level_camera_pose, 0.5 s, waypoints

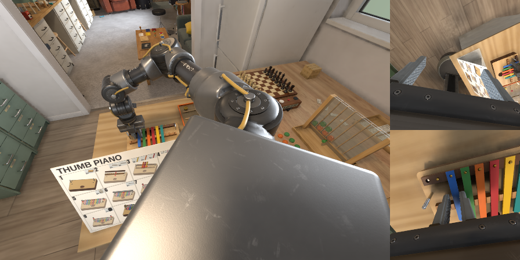R -295 620 449, 0 100 0, 97 0 25, 19. L -568 220 59, 0 100 0, 41 0 91, 110. Head -66 52. Camera 1469, 0 79 62, 100 0 0
R426655362500600500597500525019 L358555265500600500541500591110 E500500

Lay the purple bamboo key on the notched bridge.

R426648362500600500597500525019 E501500
